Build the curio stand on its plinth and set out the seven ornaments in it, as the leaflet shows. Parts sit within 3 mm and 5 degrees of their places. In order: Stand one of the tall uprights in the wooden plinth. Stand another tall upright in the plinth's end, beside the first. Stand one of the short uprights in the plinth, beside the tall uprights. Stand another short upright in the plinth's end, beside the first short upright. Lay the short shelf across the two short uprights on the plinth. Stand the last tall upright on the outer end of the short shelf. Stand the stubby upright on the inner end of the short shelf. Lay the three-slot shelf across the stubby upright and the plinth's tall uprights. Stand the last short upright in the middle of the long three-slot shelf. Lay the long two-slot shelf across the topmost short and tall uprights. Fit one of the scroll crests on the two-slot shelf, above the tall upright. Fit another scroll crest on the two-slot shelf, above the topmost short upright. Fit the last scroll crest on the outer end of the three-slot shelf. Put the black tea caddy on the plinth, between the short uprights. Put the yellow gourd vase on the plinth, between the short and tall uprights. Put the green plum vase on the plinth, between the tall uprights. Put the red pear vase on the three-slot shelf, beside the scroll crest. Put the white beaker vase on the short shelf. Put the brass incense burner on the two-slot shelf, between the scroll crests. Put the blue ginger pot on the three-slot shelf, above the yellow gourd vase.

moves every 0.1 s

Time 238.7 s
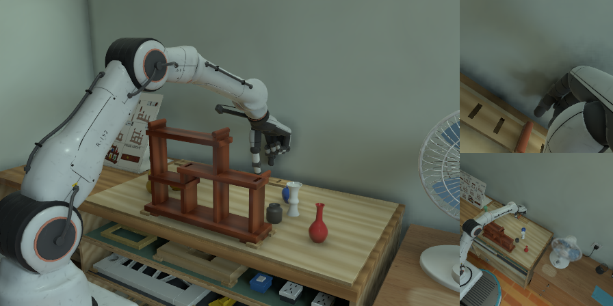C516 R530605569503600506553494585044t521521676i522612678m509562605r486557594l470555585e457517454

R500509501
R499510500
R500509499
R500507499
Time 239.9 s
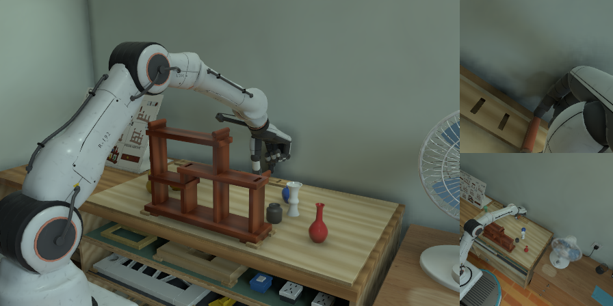C516 R531611569503600506554493584039t521524676i522608678m509562605r486557594l470555585e457518456

Rt500504500i500494500
Rt500504500i500494500
Rt500504500i500499500
Rt501511499i501489498m500500498r500500498l500501498
Rt501524495i502476494m500500495r500500496l500500496
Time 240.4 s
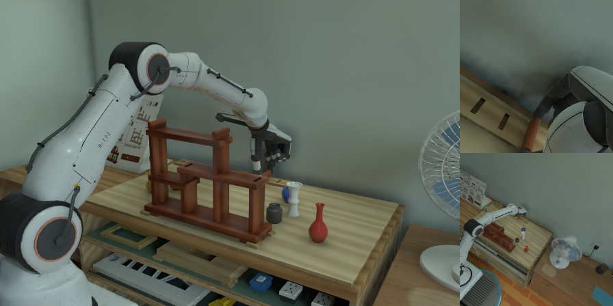C516 R531611569503600506554493584034t521527677i522605678m509562605r486557593l470555584e457518456

Rt503533491i504466490r500500496l501500496
Rt503533492i504467491m500500495r500500496l501501496
Rt503534492i505466491m500500496r500500496l501501496
Ri504466491m500500496r500500496
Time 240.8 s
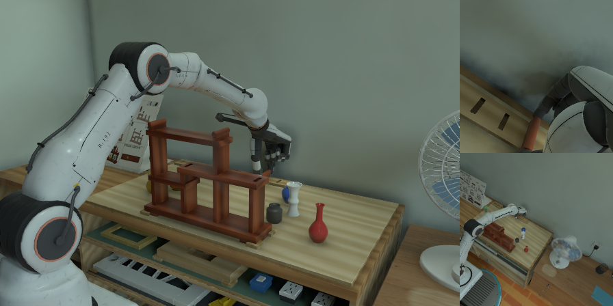C516 R531611569503600506554493584033t521528676i522603678m509562598r486557588l470556579e457518456

Rm500500496r500501496l500501497
Rm500500496r500501496l500501497
R499495499t503534491m500500496r499501496l500501497
R499489499m500500496r499501496l500501497
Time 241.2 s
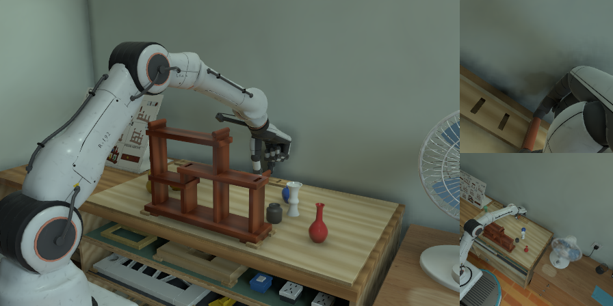C516 R531611569503600506554494584033t521528677i521603678m509562593r486558583l470557575e457518455

R499482499
R499478498m500502498r500502498l500501498
R499471497
R499467495
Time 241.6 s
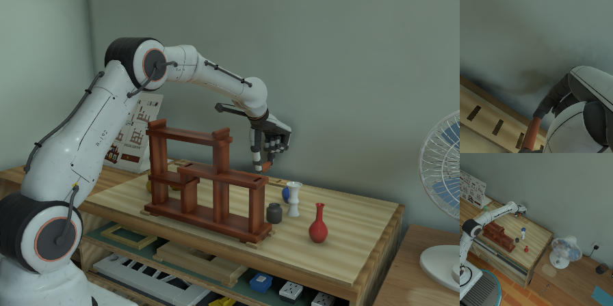C516 R530602569503600506554493584033t522529676i521603678m509564590r486559580l469559572e456516453

R499465489m500500499r499502499l500501500
R499469482
R502475473
R505480465
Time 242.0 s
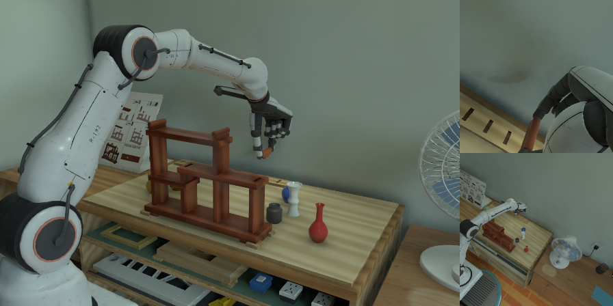C516 R530589562504600506554493584033t522529676i521603678m509564589r485561579l469560572e453510447

R506483460
R506484458
R506484458
R507484457499499501500
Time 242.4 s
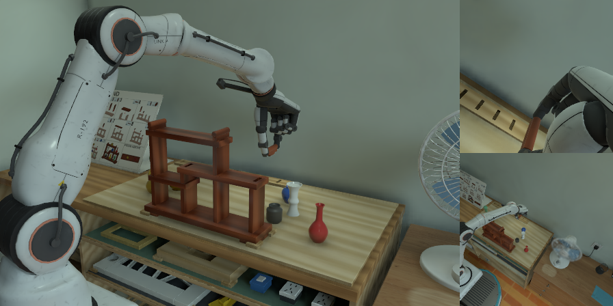C516 R533582545504600507554492584033t522529676i521603678m509564589r485561579l469560572e449502435

R507484457
R506485458
R505486458t502534492
R506485457
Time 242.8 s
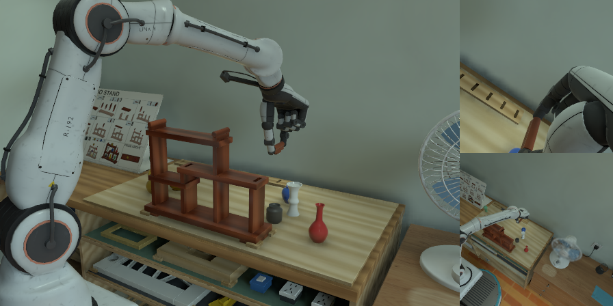C516 R536576527504600507553492584033t522529676i521603678m509564589r485561579l469560572e444498425

R505485458
R504485459
R500487460
R497489459
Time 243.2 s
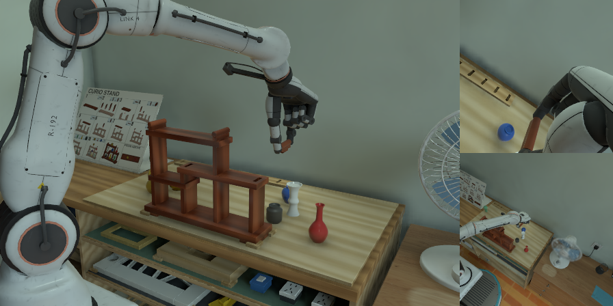C516 R537569509503600507553492584033t521528677i521603678m509564589r485561579l469560572e438495416

R490492461
R485494461
R480496461
R477498462
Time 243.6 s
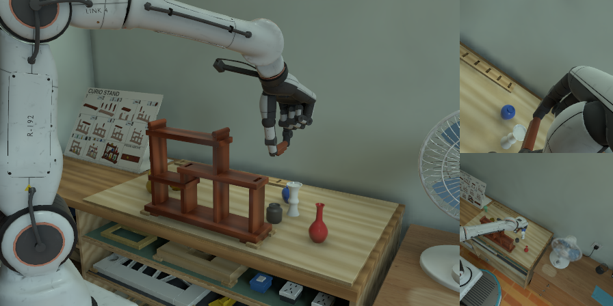C516 R532567492504600507553492584033t521528677i521603678m509564589r485561579l469560572e427493408

R476498463
R477498462499500501500
R478498463
R480501466
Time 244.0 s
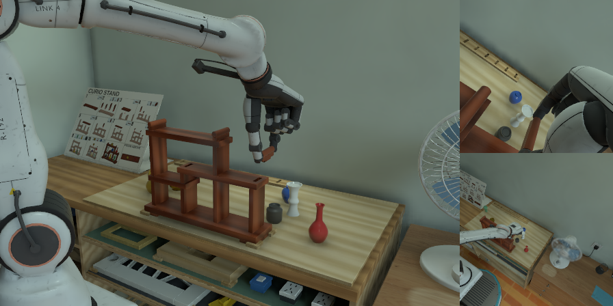C516 R522566476504600508553491584033t521528677i521603678m509564589r485561579l469560572e412493401

R485509476
R492516487
R497517494
R499513497
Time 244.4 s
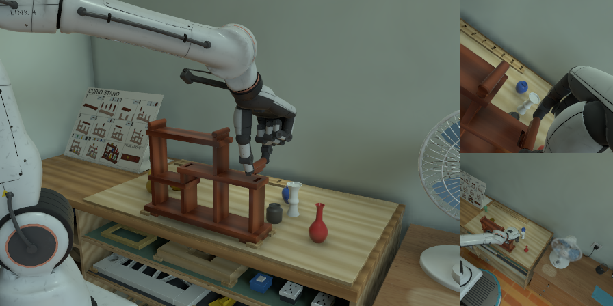C516 R518571469503600507553492584033t521528677i521603678m509564589r485561579l469560572e407494399

R499507499
Rt502534491
hold
hold
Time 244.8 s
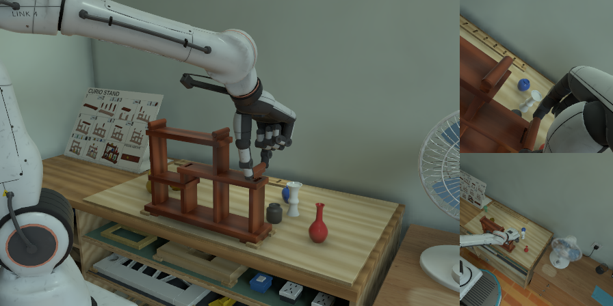C516 R517573469503600506553493584033t521528676i521603678m509564589r485561579l469560572e407493400

hold
hold
hold
R500500501
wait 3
R500500500
R501502502
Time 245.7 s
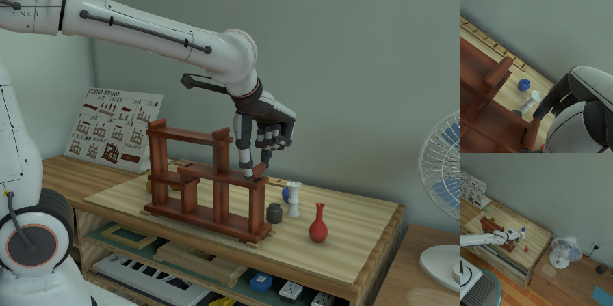C516 R517573469503600506553493584033t521528676i521603678m509564589r485561579l469560572e407493400

R501503503499501499500
R501503503
R500502501500500500500
R500502499
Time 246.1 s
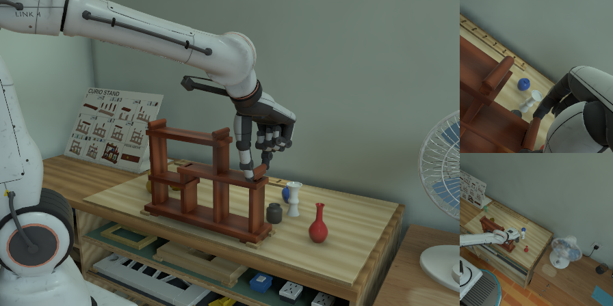C516 R518575470503600505554494584033t521528676i521603678m509564589r485561579l469560572e408493400

R500502499
R500502500
R500503500
R500503500
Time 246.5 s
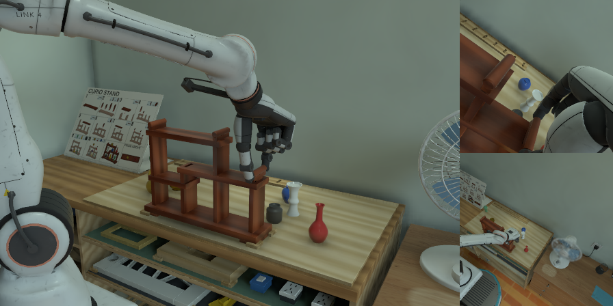C516 R518576470503600505554494584033t521528676i521603678m509564589r485561579l469560572e408493400

R500503500
R500502500
R500502500
R500503500
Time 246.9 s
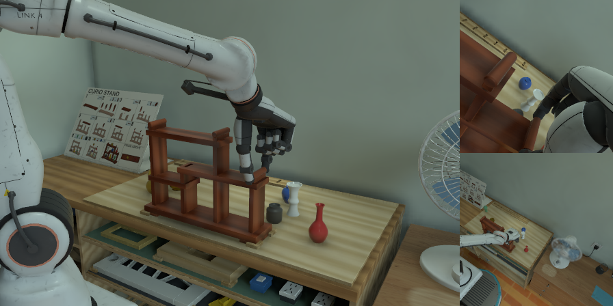C516 R518577470503600505554494584033t521528676i521603678m509564589r485561579l469560572e408493400

R500504500
hold
hold
R500502500
R500501499t501526494i503474494
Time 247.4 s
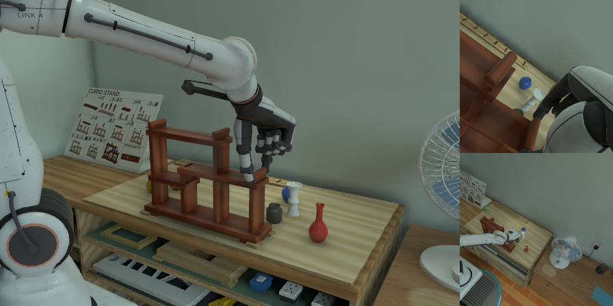C516 R518577470503600505554494584033t521529676i521603678m509564589r485561579l469560572e409493400

Rt500509499i501491499
R500501500t500499500i500501500
Rt500499500i500501500
Rt500498500i500501500
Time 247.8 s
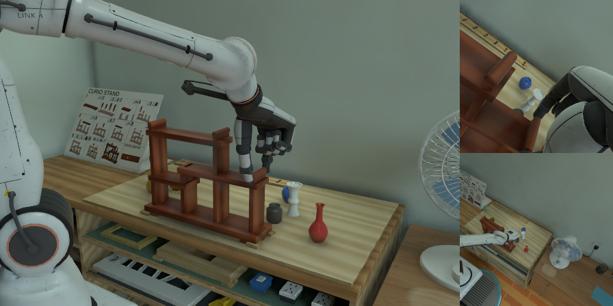C516 R518577470503600505554494584037t521526677i521605678m509564589r485561579l469560572e409493400

Rt500498500i500502500
Rt500495500i500505500m500499503r500499502l500499502
Rt500493500i500508500m500499508r500500505l500500504
Ri500506500m500497510r500498505l501498505
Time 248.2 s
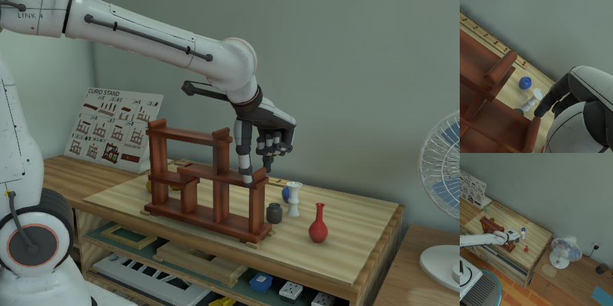C516 R518577470503600505554494584045t520520677i521612678m509562595r485560583l468559575e409493400

Rt501498500m500499510r500497509l502497508
Rm499500508l501498505
Rr500501505l500500504
Rm500501503r500500503l500500502
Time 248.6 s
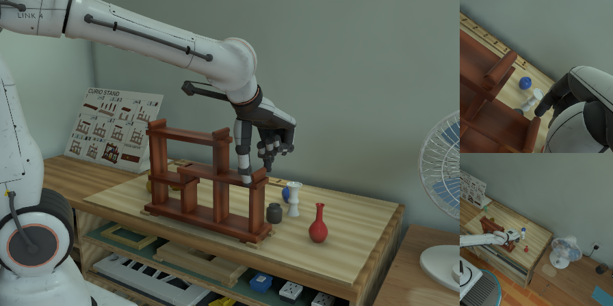C516 R518577470503600505554494584046t521520677i521613678m508562604r486558591l469557582e409493400

Rr500500503l501499503
hold
Rr500499501
hold
R499498500
R499493500499500500500
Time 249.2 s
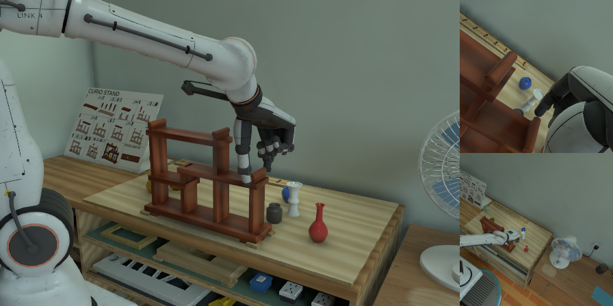C516 R518576470503600505554494584047t521520677i521613678m509562605r486557594l470556584e408493400

R500485500498500501500
R501476500498499502500
R503469501497500503500
R505468502497505502500
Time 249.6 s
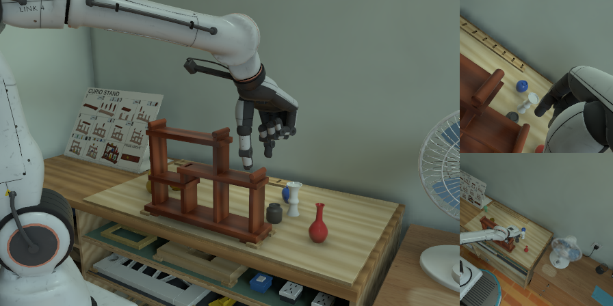C516 R518566471501600502554498584047t521520677i521613678m509562605r486557594l470556584e409493400

R507473504498511502500
R508480505500516501500
R510485506501518501500t500501500i500499500
R511487507501518500500
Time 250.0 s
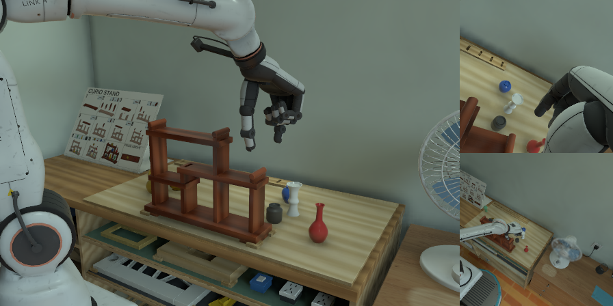C516 R522557473499600502573500569046t521520677i521613678m509562605r486557594l470556584e410493399

R511487507500519500500
R511487507500519500500
R511488507501518500500
R511488507501518499500
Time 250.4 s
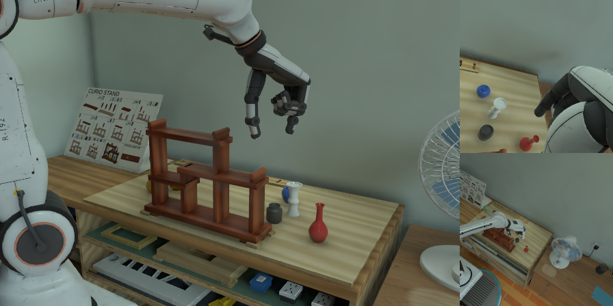C516 R527552476498600503589500545046t521520677i521613678m509562605r486557594l470556584e413493400

R511488507500519499500
R510490508500519500500
R509493509501519500500t500501500i500499500
R506498509502518499500
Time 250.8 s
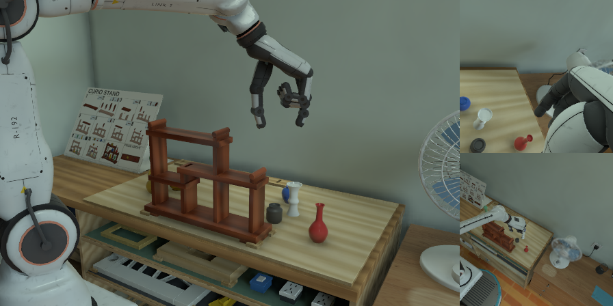C516 R531548480500600505598499518045t521521677i521612678m509562605r486557594l470556584e418492403

R504501510503518498500
R503503511504518498500t500504500i501495500m500500499r500500499l500500499
R503504511503518498500t500501500i500499500m500500501r500501500l500499500
R504504511503518498500t500501500r500500501
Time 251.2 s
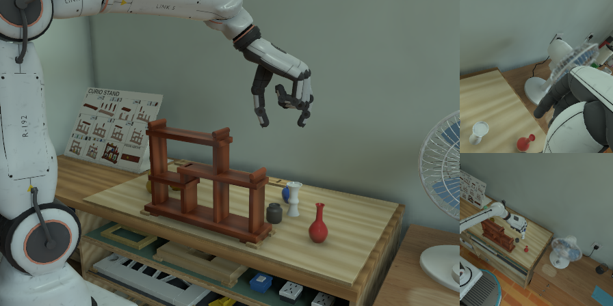C516 R533550485505599510599496489041t521523677i521609678m509562605r486557593l470555584e422492406

R504505511503518498500i500501500r500500501l500500501
R503505510503518498500
R503504511504518498500t500501500i500498500
R503504511504518498500i500499500
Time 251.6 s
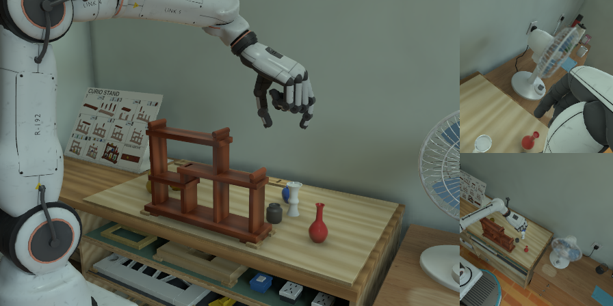C516 R535552490511598514593495462041t522523677i521609678m509562606r486557594l470555585e427493411

R503505511503518498500t500502500i500499500
R503505511503518499500t500501500
R503504511503518499500t500502500i500498500
R503504511503518498500t500501500i500499500
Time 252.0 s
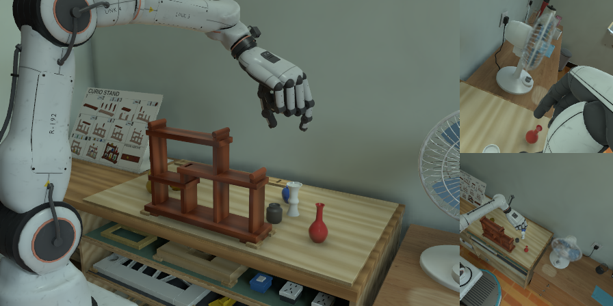C516 R537553496518597515578495438039t522525677i521608678m509562606r486557594l470555585e433494420

R503505511504518498500i500499500
R503505511504518499500
R503504511504518499500t500501500i500499500
R502504510503518499500
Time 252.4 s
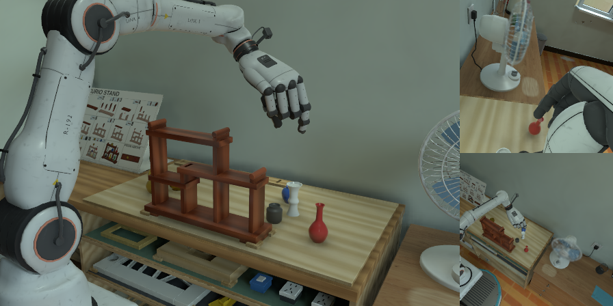C516 R539555501525596515558498418038t522525677i521608678m509562606r486557594l470555585e439498430

R501506510503518498500i500499500
R498511511503518497500
R496515510502517495500t500501500i500498500
R493518510501517494500i500499500
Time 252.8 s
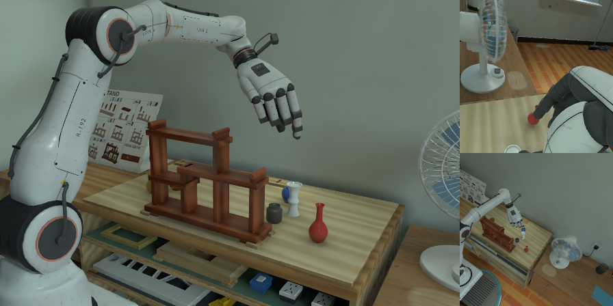C516 R538560505534593510534498406037t522526677i522606678m509562606r486557594l470555585e444503440

R491519509501517494500i500499500
R490521508501518494500
R491521507501517494500t500501500i500499500
R491521508501517494500
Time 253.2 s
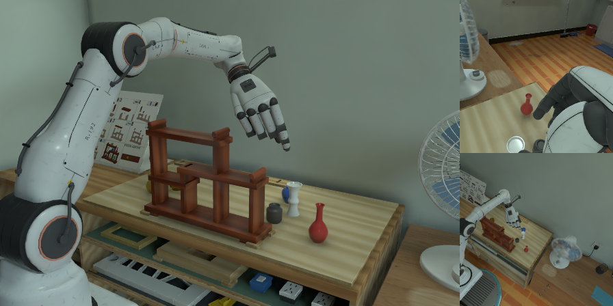C516 R535569509545589501507498400036t522527677i522606678m509562606r486557594l470555585e447509450

R491522508500517494500i500499500
R491523507500517494500t500501500
R489525504501518494500i500499500
R486528498500518495500t500501500
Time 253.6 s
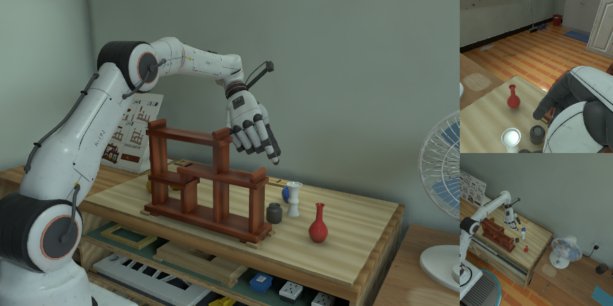C516 R531579511552585489480499402035t521527677i522605678m509562606r486557594l470555585e451518460

R483531493500517496500i500499500
R482532490499515497500t500501500
R483527489499512498500
R489516493500507499500
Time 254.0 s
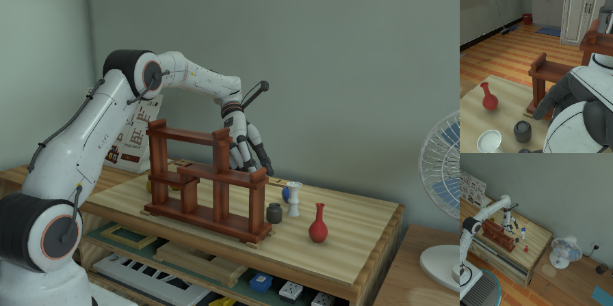C516 R524592507553581477460499408034t521528677i522605678m509562606r486557594l470555585e452522464

hold
R500499498
hold
R500500498500501501500
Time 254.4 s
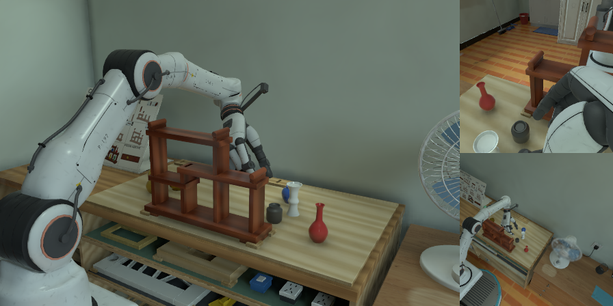C516 R523592507553582476460500409034t521528677i522605678m509562606r486557594l470555585e452522463

R497504498500502500500
R495508497500503500500
R495506497
R498501498500501500500
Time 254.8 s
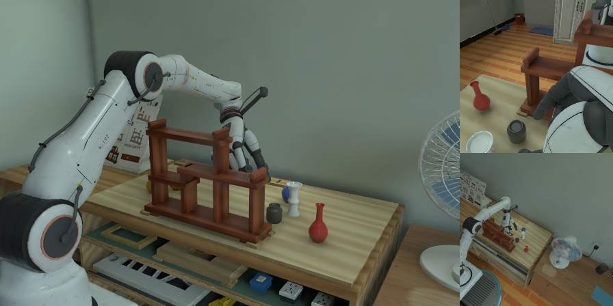C516 R522595506552582475457499410034t521528677i522605678m509562606r486557594l470555585e452523464

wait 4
R500499498
hold
hold
hold
R500501497
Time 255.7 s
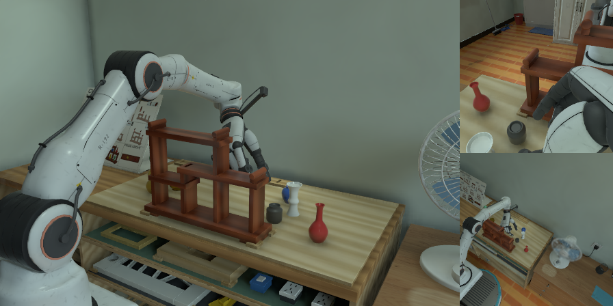C516 R522595506552582474456499410034t521528677i522605678m509562606r486557594l470555585e452523464

R501504496500501499500
R503506494500502499500
R504509492499503499500
R504511489499504499500
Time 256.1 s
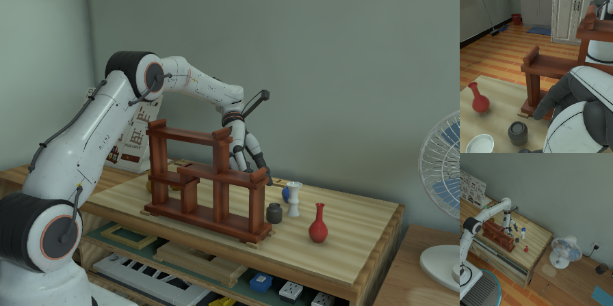C516 R523598503552581472454499411034t521528677i522605678m509562606r486557594l470555585e453523464

R504514488500504498500
R505514488500504498500
R506514488500503499500
R507514490500503499500
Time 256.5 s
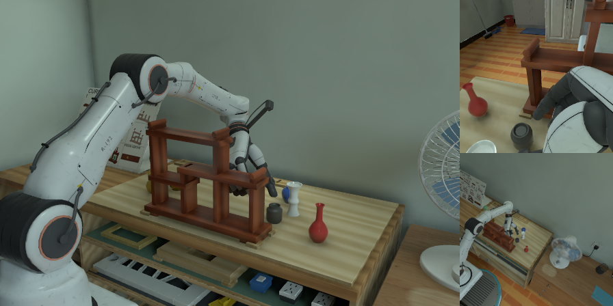C516 R526604498553579469449500414034t521528677i522605678m509562606r486557594l470555585e455524464

R506513491
R505511493500501500500
R505509494500500500500
R504507496
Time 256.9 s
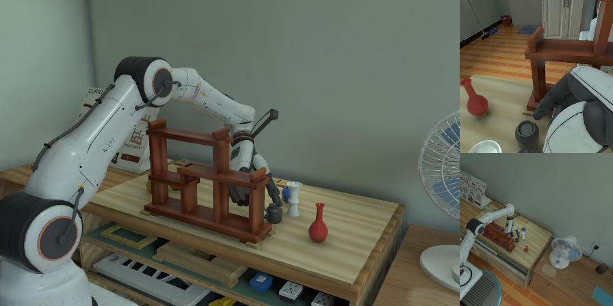C516 R528609495553579467447500415034t521528677i522605678m509562606r486557594l470555585e457526464

R502504497
R501501499
hold
hold
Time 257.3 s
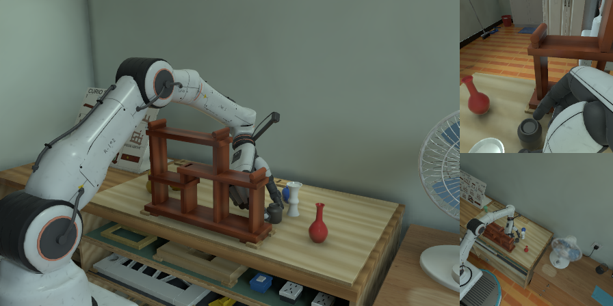C516 R529611495553579467447500415034t521528677i522605678m509562606r486557594l470555585e458526464

hold
Rt500505500i500495500
hold
Rt500505500i500494500
Rt500504500i500494500
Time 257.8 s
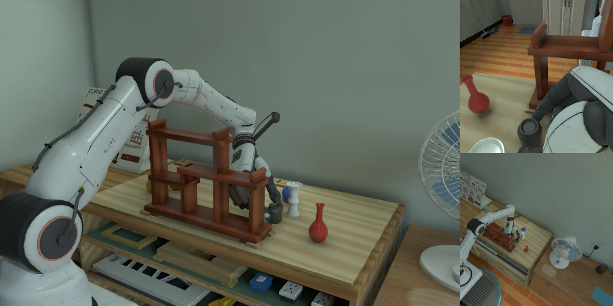C516 R529611495553579467447500415026t522533677i522599678m509562606r486557594l470555585e458526464

Rt500504500i500494500
Rt500504500i500494500
Rt500504500i500499500
Rt500503499i500496499m500500499r500500499l501500499
Rt500507498i500491497m500500496r500501496l501500497
Rt500511497i501486496m500499495r500500496l501501496
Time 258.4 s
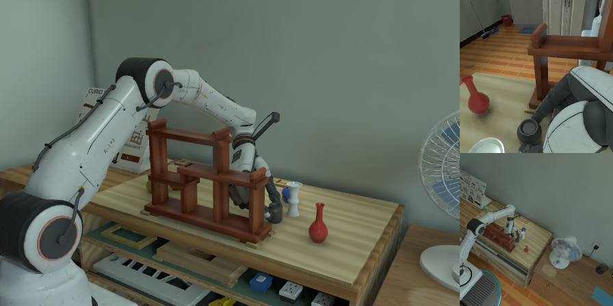C516 R529611495553579467447500415021t521536677i522595678m509562605r486557593l470556584e458526464

Rt501512497m500500495r500500496l501501496
Rt501513497m500500495r500500496l501501496
Rm500500496r500500496
Rm500500496r500501496l500501497
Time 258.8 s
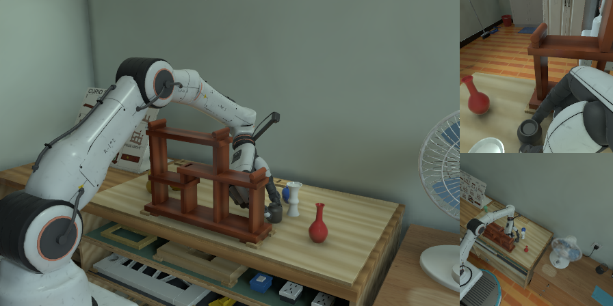C516 R529611495553579467447500415020t521536676i521594678m509562598r486557587l471557579e458526464

Rm500500496r500501496l500500497
R499497500m500500496r500501496l500501497
R498493501m500500496r500501496l500501497
R497486503m500500496l500501497
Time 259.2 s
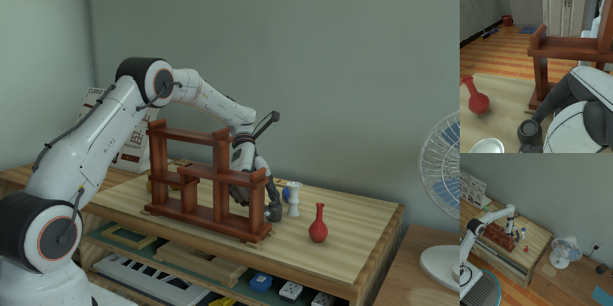C516 R529610495553579468447500415020t521536676i521594678m510562593r486558582l470558575e458526464

R495478505m500501497r500502497l500501498
R495472508499499500500
R495467511m500502498r499502499l500501499
R495466513499496500500
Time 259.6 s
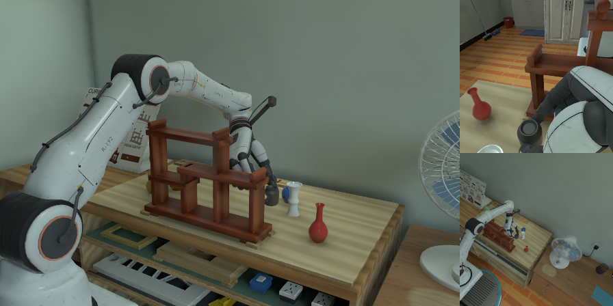C516 R527598499553579468448500414021t521536676i521594678m510564590r486560580l469559573e456525464

R495467515499491499500
R495469516499488499500
R496469518499486499500
R497469518500485500500
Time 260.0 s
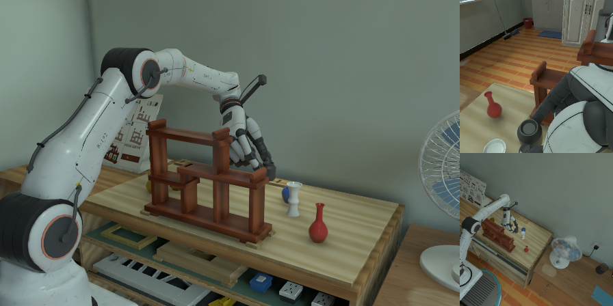C516 R525584507557578477464499407021t521536676i521594678m510564589r486560580l469560572e450521463

R496468517500486500500
R495468516500486499500
R492468514500485499500
R488469511500485500500
